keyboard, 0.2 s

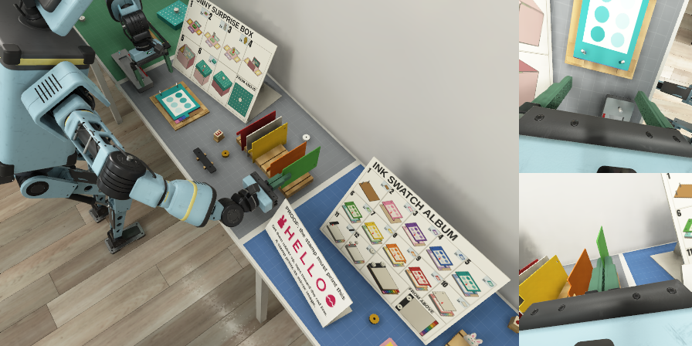R 83 1048 655, 81 0 59, 59 0 -81, 1. L -380 1104 1124, 16 97 -20, -79 0 -61, 110. Base. Camera 1168, 0 84 54, 100 0 0

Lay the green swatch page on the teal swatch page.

R> a13 r38 s10 x1
